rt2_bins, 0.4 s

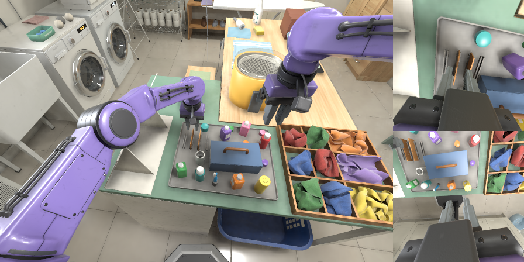R 442 -204 352, 0 -1 -100, 0 -100 1, 22. L 622 16 101, -1 0 -100, -13 -99 0, 26. Base. Head 0 52. Camera 126 0 704, 62 0 -79, 0 -100 0

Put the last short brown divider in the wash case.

0 128 128 128 128 128 128 195 128 128 123 128 128 128 184 128 128 128 128 128
